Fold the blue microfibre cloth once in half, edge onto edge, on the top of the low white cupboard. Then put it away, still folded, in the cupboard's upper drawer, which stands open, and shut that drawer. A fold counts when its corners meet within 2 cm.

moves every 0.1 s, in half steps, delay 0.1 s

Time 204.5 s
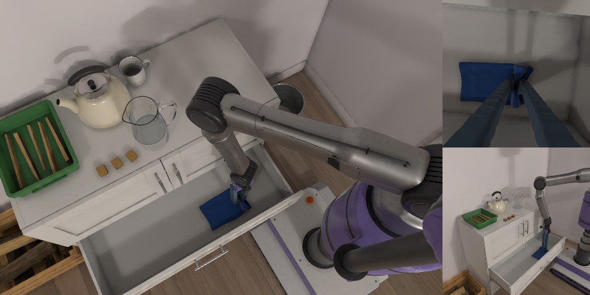C569 R520922349500600500589499546008e493712362

R500504500
R500500500
R500500500
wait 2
R506498505500500500518
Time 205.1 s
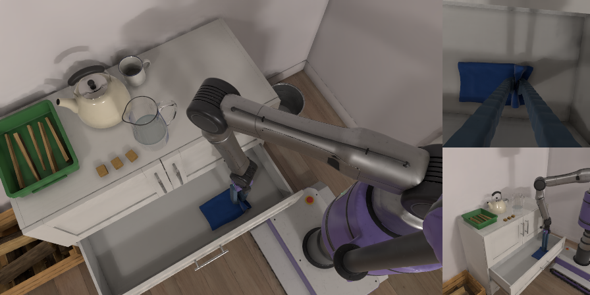C569 R520922349500600500589499546008e493713362

R511498509
R510498505
hold
R502498499500500500500
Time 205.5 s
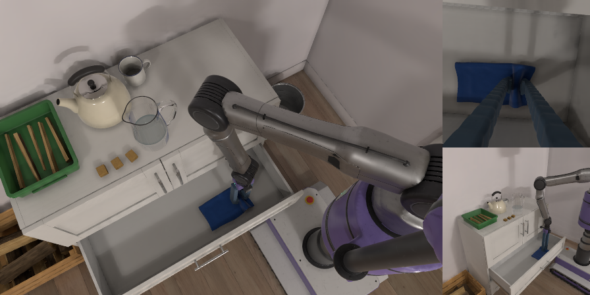C569 R521922351500600500589500546026e494713364

hold
hold
hold
R510500505500500500516
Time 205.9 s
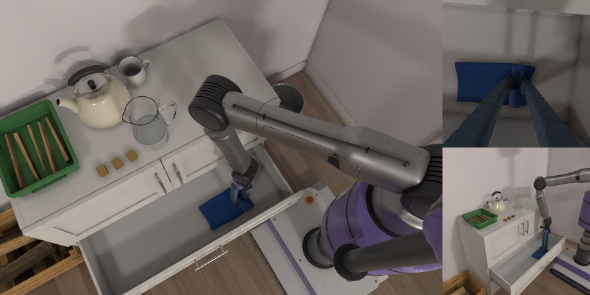C569 R521922351500600500589500546026e494713364

R517500507
R512498505
hold
hold
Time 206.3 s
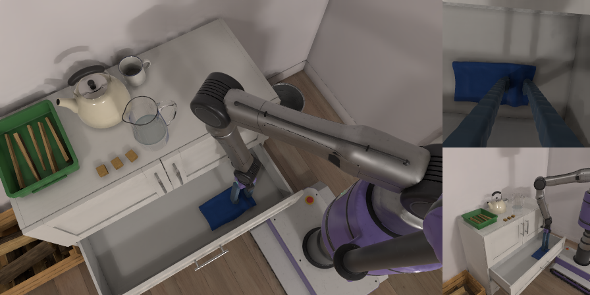C569 R523922352500600500589500546042e496713367

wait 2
R507498502500500500512
R509496503
R508490504
R505486503
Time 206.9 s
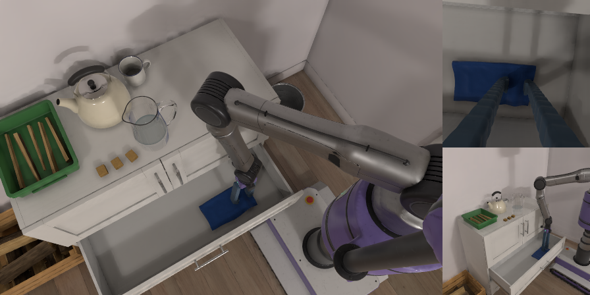C569 R524922352500600500589500546054e496713368

R502478499
R497468497
R492460496
R492460496
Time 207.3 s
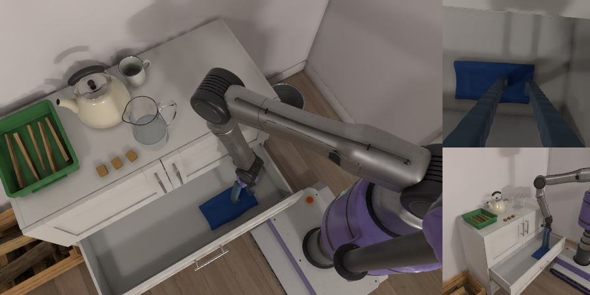C569 R524917352500600500589500546054e495707368

R494466494
R492474494
hold
R499494498
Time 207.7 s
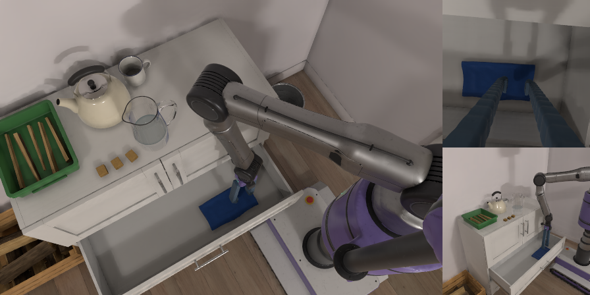C569 R523911351500600500589500546054e493703366

hold
hold
R496496499500500500540
R489498499500498500540
R482498497500498500540
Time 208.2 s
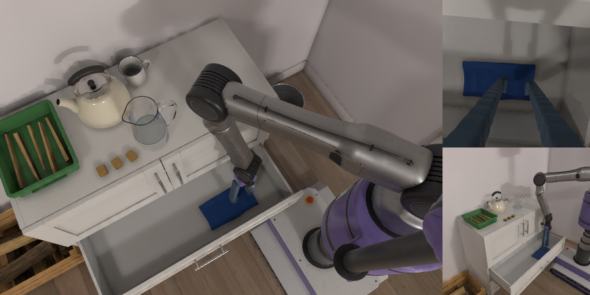C569 R522911351500600500589500546055e493702366

R476500497500498500540
R472500498500498500526
R474502498500498500500
R472502496501498502500
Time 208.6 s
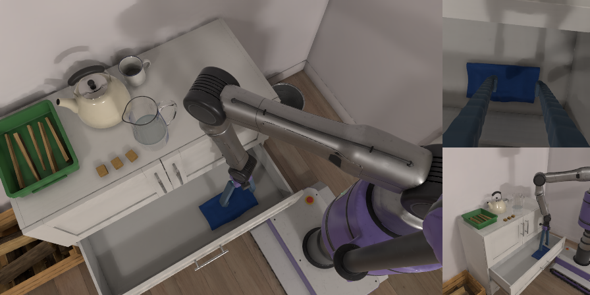C569 R518912350501600500588500548120e492702363

R472502496501496502500
R474504496
R474506496500496500500
R476506497
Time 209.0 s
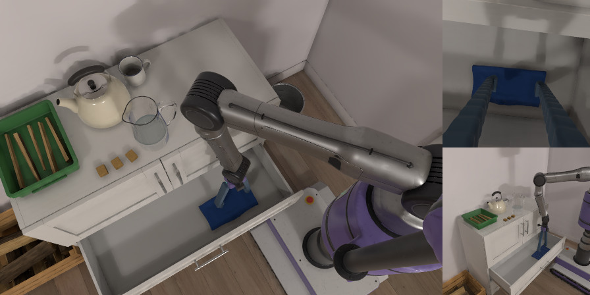C569 R511913350500600500587500550120e490702359

R476508497
R477514499
R479518498
R485520498
